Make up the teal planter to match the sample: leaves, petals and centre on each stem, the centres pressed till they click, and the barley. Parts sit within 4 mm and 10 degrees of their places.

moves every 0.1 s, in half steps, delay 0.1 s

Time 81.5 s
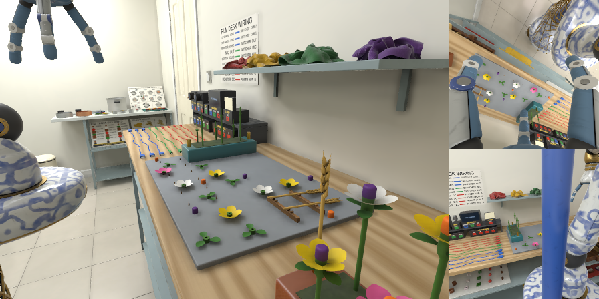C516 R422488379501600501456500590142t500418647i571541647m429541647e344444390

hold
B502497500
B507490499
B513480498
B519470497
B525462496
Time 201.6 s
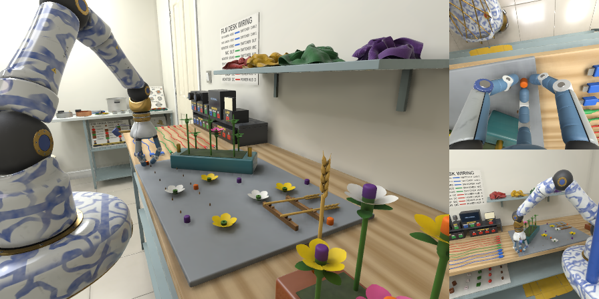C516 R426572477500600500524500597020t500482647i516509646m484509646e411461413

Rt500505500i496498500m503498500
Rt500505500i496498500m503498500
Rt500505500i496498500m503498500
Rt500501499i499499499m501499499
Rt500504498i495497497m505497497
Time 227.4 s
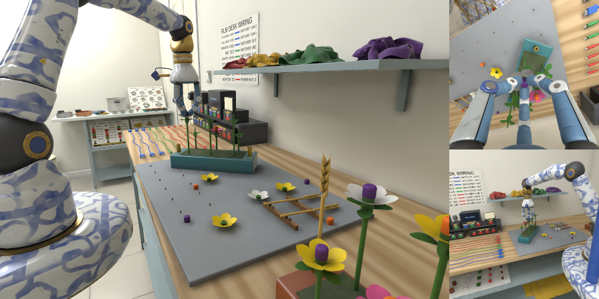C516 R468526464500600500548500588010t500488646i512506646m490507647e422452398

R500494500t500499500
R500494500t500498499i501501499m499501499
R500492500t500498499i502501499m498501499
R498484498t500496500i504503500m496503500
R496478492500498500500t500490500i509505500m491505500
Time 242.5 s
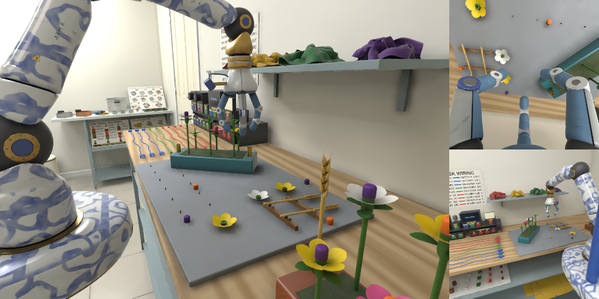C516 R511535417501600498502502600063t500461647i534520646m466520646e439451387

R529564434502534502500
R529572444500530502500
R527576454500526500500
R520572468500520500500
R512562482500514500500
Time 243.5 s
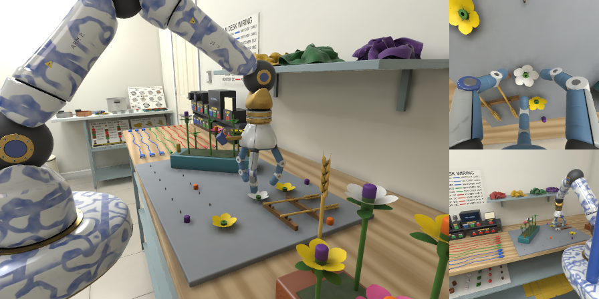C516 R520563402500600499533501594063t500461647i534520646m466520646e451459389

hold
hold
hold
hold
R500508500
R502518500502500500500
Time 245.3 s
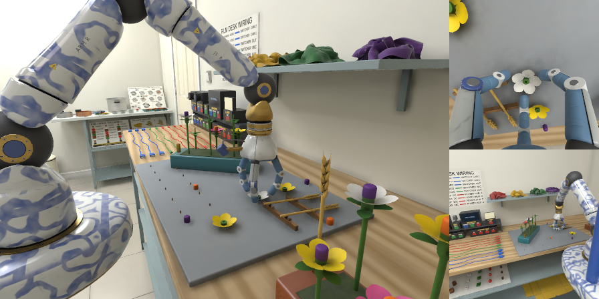C516 R520569402500600500532500595052t500467647i530517646m471517646e454461390

Rt500505500i497498500m504498500
Rt500505500i497498500m504498500
Rt500505500i497498500m504498500
Rt500505500i497498500m504498500
Rt500505500i497498500m504498500
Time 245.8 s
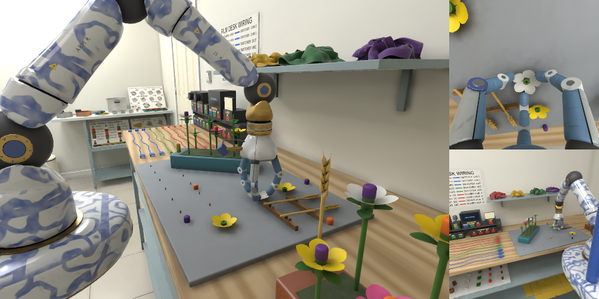C516 R520569402500600500532500595040t500474647i526515646m476514646e454461390

Rt500505500i497498500m504498500
Rt500505500i497498500m504498500
Rt500505500i501501500m504498500
Rt500505500m505497500
Rt500501500
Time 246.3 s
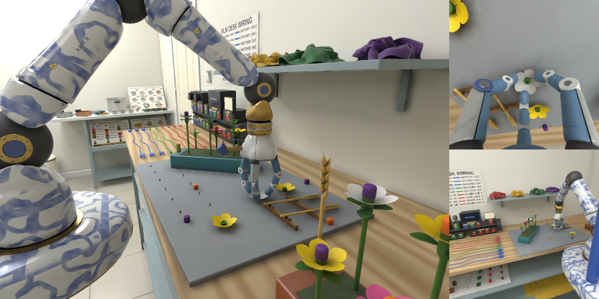C516 R520569402500600500532500595033t500480647i525514646m479513647e454461390

Rm506496499
Rt500503499i498499500m504497498
Rt500506498i494496499m506496497
R500496500i493496498
R500480502e488494504
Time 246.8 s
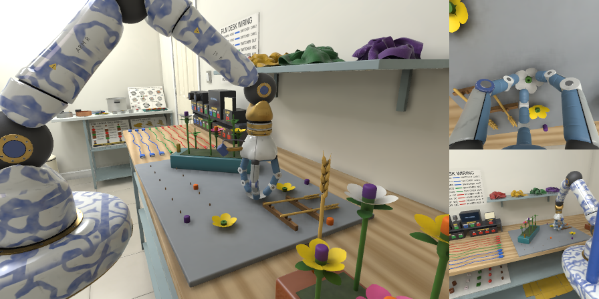C516 R520569402500600500532500595031t500481647i526515647m482510647e454461390

R498462506500502500500
R494440522500504500500
R492422538498506500500
R487418550498508502500
R485420560498510502500
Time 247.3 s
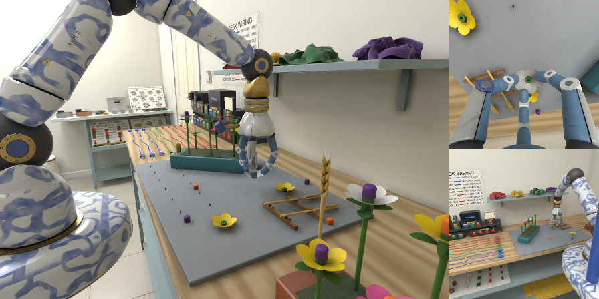C516 R518552409500600500536500593030t500482647i525515647m482510647e447457390

R483420566496510502500
R481424568496512502500
R481426570496512502500
R481426572498512502500
R481428574498512502500
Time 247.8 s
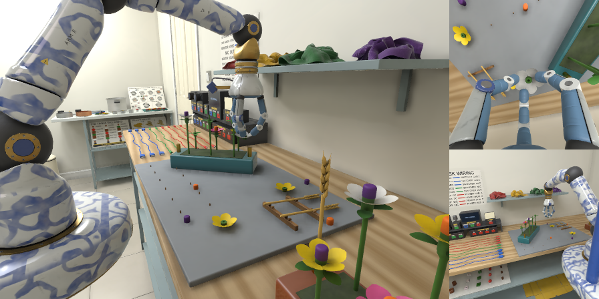C516 R512531428498600497546504589029t500482647i525515647m482510647e442456395

R481432574498512502500
R481434578498512502500
R481440578498510502500
R481456572498508502500
R483478562
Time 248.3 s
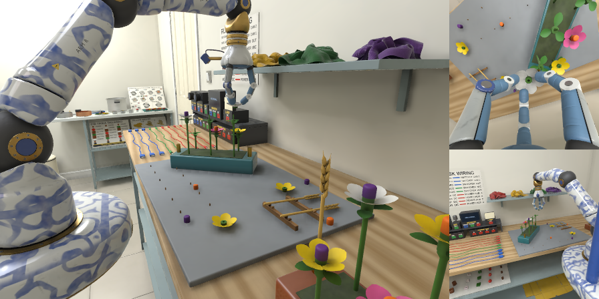C516 R507514448497600494555506583029t500482647i525515646m482510647e444463404

R490506538500502502500
R496526516
R500526504
R500516500e490500506
R500508500e492500506
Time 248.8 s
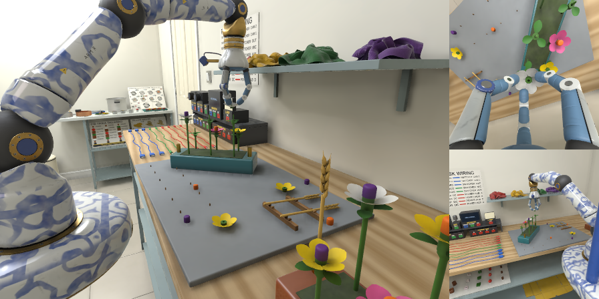C516 R505518453496600494555507583029t500482647i525515646m482510647e445466407

Re496500500
hold
R500500500
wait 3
R500502498500498500500
R502506496500492500500
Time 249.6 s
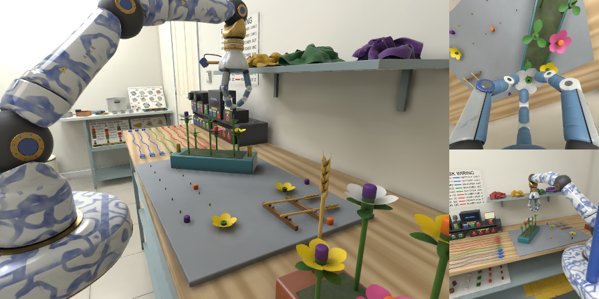C516 R505518453496600494555507583029t500482647i525515646m482510647e444466407

R504508496500486500500
R504508496500486500500
R504508494498486500500
R504508496498490500500
R502510498500496500500
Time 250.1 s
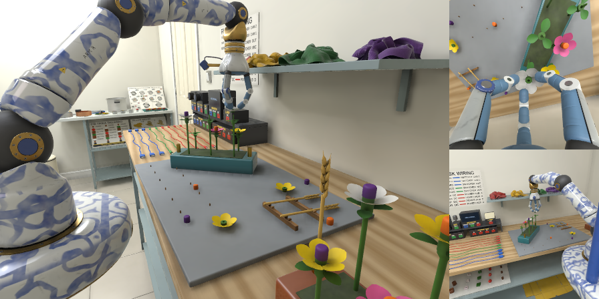C516 R506520452496600493545508589029t500482647i525515646m482510647e445466407

R500512498
R500510500
R500510500
R500512500
R498510500
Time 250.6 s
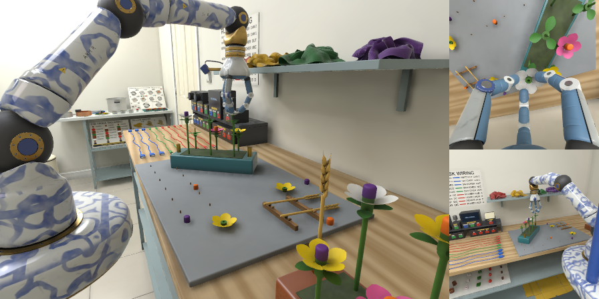C516 R506524452496600493544508589029t500482647i525515646m482510647e444466407

R498510500
R500508500
R500504500
hold
R500500500
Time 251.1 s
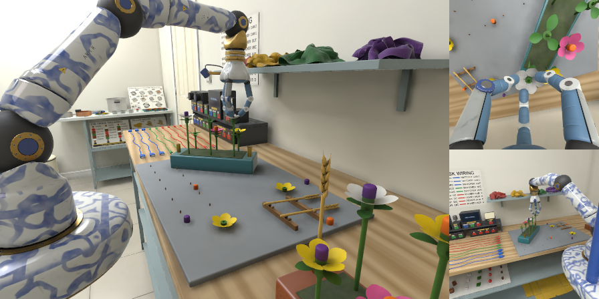C516 R506526452496600493544508589028t500483647i524514646m482509646e444466407

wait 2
Rt500502498i497497498m503499498
R500498500t500495499i500499499m498502499
Rt500488500i503501500m492506500
Rt500485501i504502501m489507501
Ri505503501m490506501
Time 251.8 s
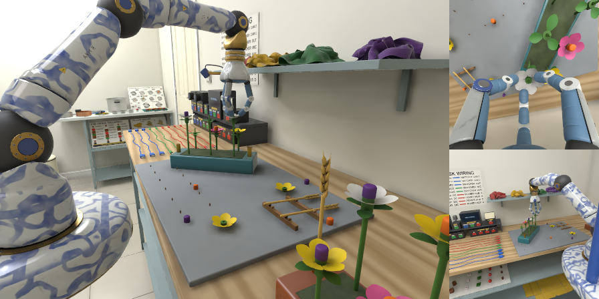C516 R506526452497600493544508589040t500472646i526515646m477514646e444466407

Rm495503500
Rt500499500i501501500m498501500
hold
R500490498
R498472496
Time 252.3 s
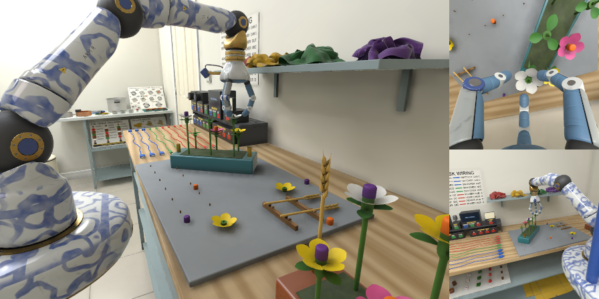C516 R506526452496600493544508589050t500467647i529517647m472516646e444466407

R490468476500504500500
R477484442500512500500
R467504416500518498500
R465520406500522498500
R463530406500526498500
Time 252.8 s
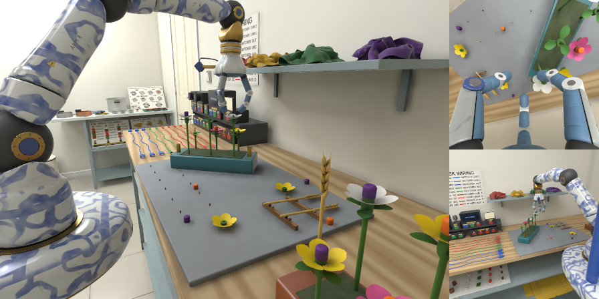C516 R501523438497600495553506584050t500468647i529517647m472516646e434454396

R465536408500530498500
R465540406500532498500
R465542408502534498500
R465544410502534498500
R465546412500534498500
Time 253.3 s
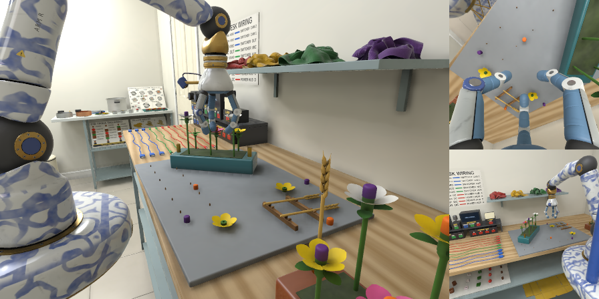C516 R492534413498600498576503565050t500468647i529517647m472516646e424444378

R467546412500532498500
R465548414500532498500
R467552416500530498500
R469556418500526498500
R471556428500522500500
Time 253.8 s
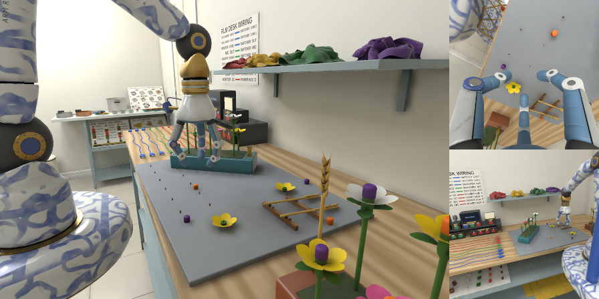C516 R483548390500600499592500540050t500468647i529517647m472516646e419442366

R475554440500518500500
R483548460500512500500
R492542478500506500500
R498532492
R500522498
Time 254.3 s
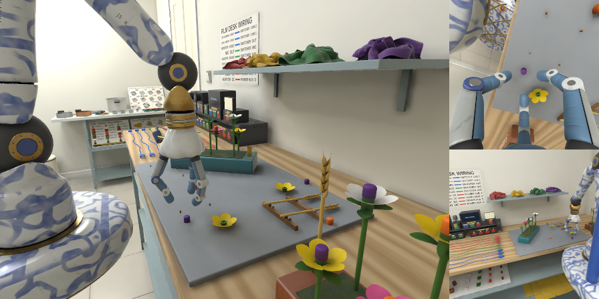C516 R478562378500600500596500528050t500468647i528517647m472516646e422442368

R500512500
R500506500
hold
hold
hold
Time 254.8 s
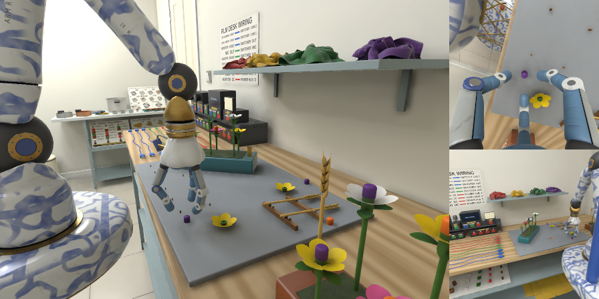C516 R478564378500600500596500528050t500468647i528517647m472516646e423443370

hold
R500510502500502500500t500506500i495497500m504497500
R498522502t500511500i491494500m509495500
R498528500t500512500i490494500m510494500
R498528500t500502499i498499499m502499499e518508528
R500520500t500505498i494497498m506497498
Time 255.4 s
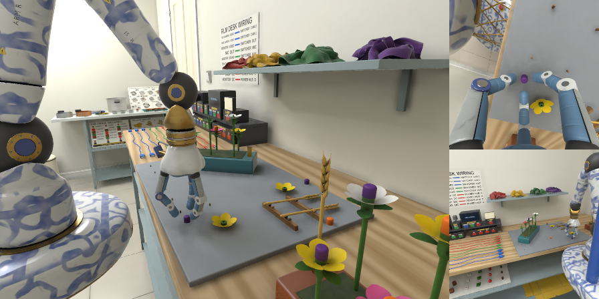C516 R478570378500600500596500528029t500478647i520511646m480511646e427444375

R500514500t500502500i497498500m503498500
Rt500503500i497498500m503498500
R500502500t500503500i497498499m503498499
Rt500499500i501500500m499501500
Rt500502499i497498499m503499499
Rt500499501i500500502m499501502
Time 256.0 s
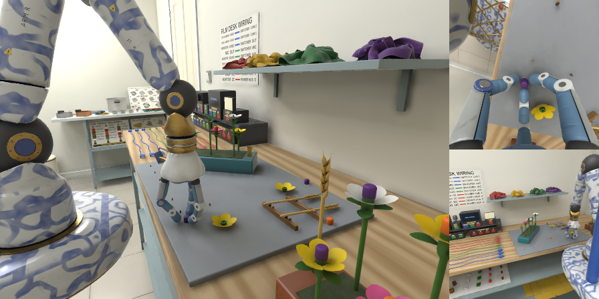C516 R478572378500600500596500528022t500481646i516509646m483510646e429445376

Rt500501500i499500500m501499500
Rt500500501i500501501m499500501
Rt500504500i496498500m503498500
hold
Rt500504500m504498500
Rt500504500i496497500m504498500
Rt500504500i496497500m504498500
Rt500504500i496497500m504498500
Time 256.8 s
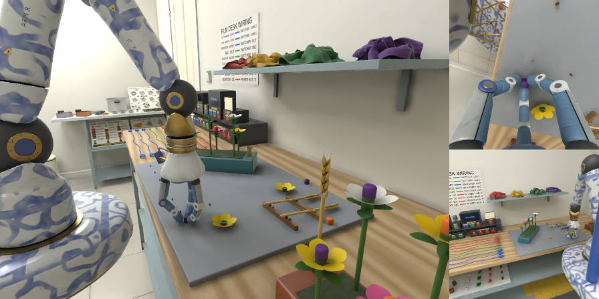C516 R478572378500600500596500528012t500487646i512507647m487507647e429445376

Rt500502499i497498498m503498498
Rt500505497i493496495m507496496
Rt500507496i490495494m509495494
hold
hold
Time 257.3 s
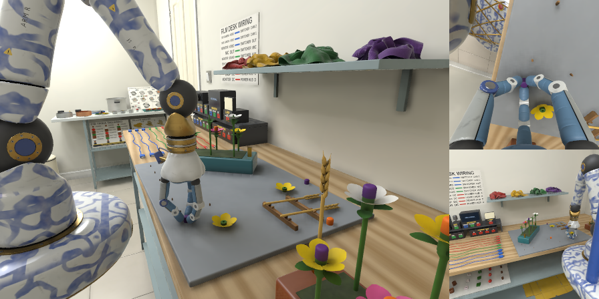C516 R478572378500600500596500528009t500488646i511506646m488507646e429445376

R500496500
R500482502m508495496
R502464508
R510444526500496500500
R519432548500492500500
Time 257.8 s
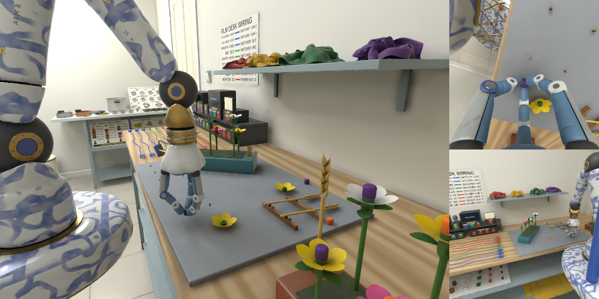C516 R479564381500600500596500529009t500488646i510506646m488507646e424443372

R525430562500488500500
R527434570500486500500
R529436576500484500500
R529438578500482500500
R529440580500482502500
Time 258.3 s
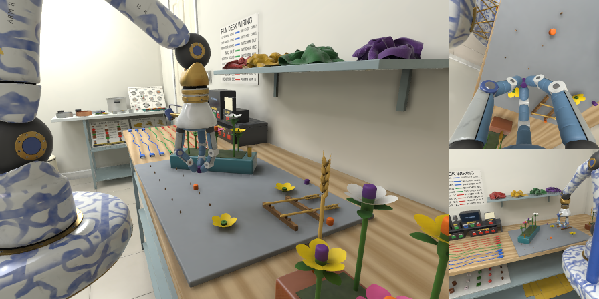C516 R486546400501600500591500542009t500488646i510506646m488507646e421443372

R531442582502482502500
R531444582502480500500
R531444584500480500500
R531446584500480500500
R531450584502480500500
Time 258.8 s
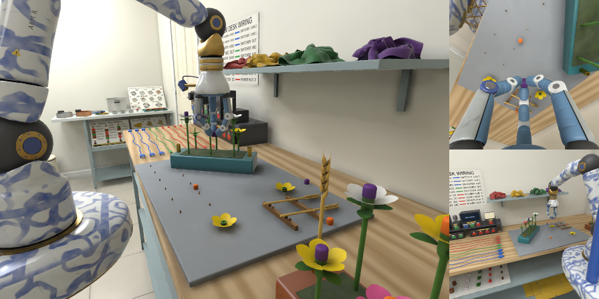C516 R494530422500600499582500557009t500488646i510506646m488507646e426446384

R531450584502482500500
R533452586502484500500e531534562
R533456588502484500500
R533462588500486500500
R531476578500490500500
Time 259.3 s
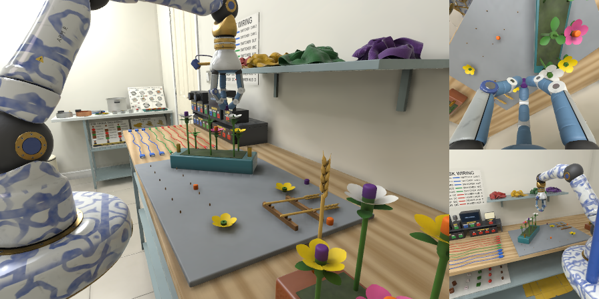C516 R503516447500600499572500569009t500488646i510506646m488507646e435456400

R525496566502492500500
R514516538
R506528514502498500500
R500524502
R500516502
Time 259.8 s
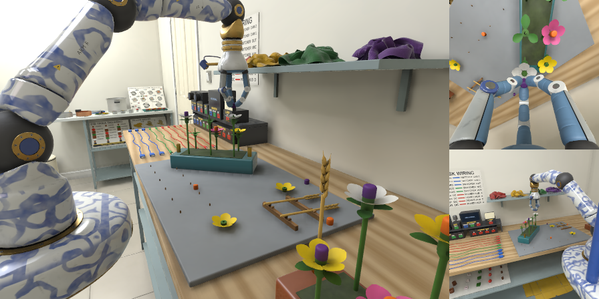C516 R506520454500600500570500572009t500488646i510506646m488507646e441463406

R500510500
hold
hold
R500500500i492496496
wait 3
R500504500
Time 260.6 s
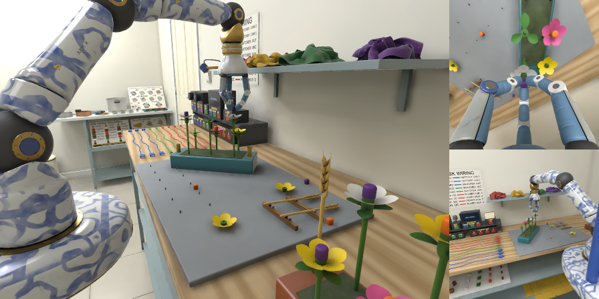C516 R506521454500600500570500572009t500488646i510506646m488507646e441463406

R498510500
R498512500
R500510500
R500510500
R500510500
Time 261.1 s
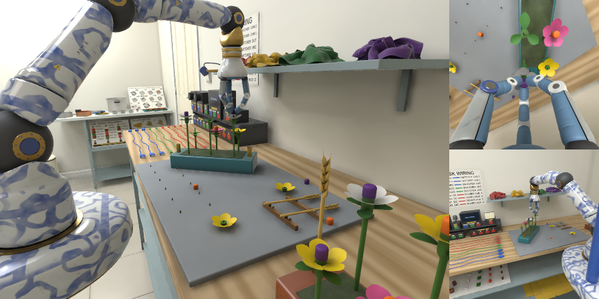C516 R506524454500600500570500572009t500488646i510506646m488507646e440463406

R500506500
R500506500
R500506500
R500504500
R500500500
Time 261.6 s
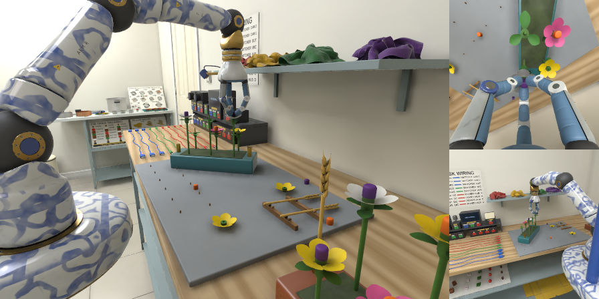C516 R506525454500600500570500572009t500488646i510506646m488507646e440463406

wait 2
R500496500t500504498i496499498m506497497
Rt500501499i499500499m502499499
R500494500t500499500i501500500m499500500
Rt500499500i501500500m499501500
R500494500t500498500i502501500m499501500
R500494500t500498500m498501500
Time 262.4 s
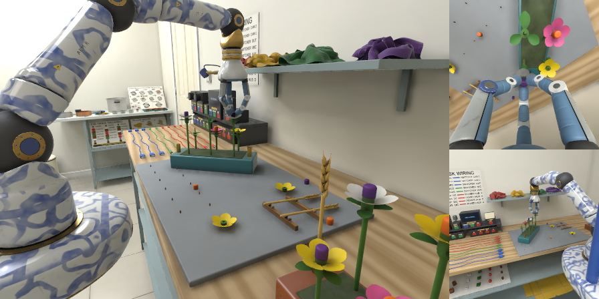C516 R506525454500600500570500572012t500486646i511506646m486507647e440463406

R500482496t500494500i506504500m495503500
R498472488t500488500i511507500m490506500
R495476452t500484500i515509500m486508500
R491486416500502500500t500482500i517510500m484510500
R489502396t500487500
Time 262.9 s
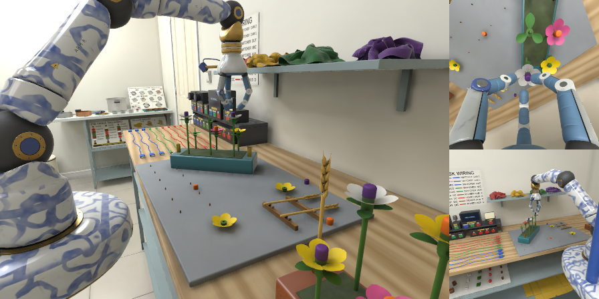C516 R505520444500600500570499571046t500469646i526515646m473515647e437456399

R489518396t500492500
R489526394498502502500
R489530394498504502500
R489534396498504500500
R489536398498504500500
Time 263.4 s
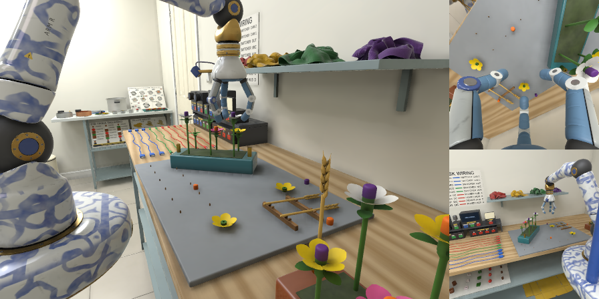C516 R502526418500600501572500570062t500461646i533519646m466520647e430447383

R489540398
R489544400500504502500e488490470
R491548402
R491552408498502500500
R491558412498504500500
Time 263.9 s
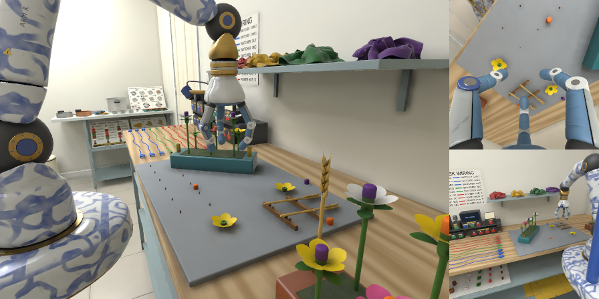C516 R500539391500600501574500568062t500461646i533519646m466520647e427444374

R491566418
R491570434
R493568452
R498558474498502498500
R500546490
